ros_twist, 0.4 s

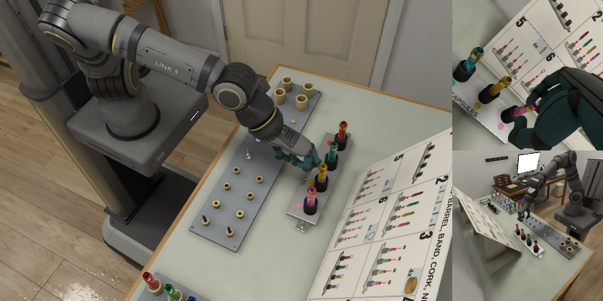R 545 -11 967, 0 0 -100, 100 6 0, 10, tips 15 23 91, 14 56 92, 5 36 62. Base. Camera 731 -416 1636, -39 45 -80, 84 53 -12

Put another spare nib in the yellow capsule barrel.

twist: {linear: {x: -0.105, y: -0.220, z: -0.045}, angular: {x: 0.00, y: 0.00, z: 0.00}}
gripper: {position: 0.010}
thumb: {thumb_x: 0.000, thumb_y: 0.000, thumb_z: 0.000}
index: {index_x: 0.000, index_y: 0.000, index_z: 0.000}
middle: {middle_x: 0.000, middle_y: 0.000, middle_z: 0.000}
cmd_vel: {linear: {x: 0.000, y: 0.000}, angular: {z: 0.000}}
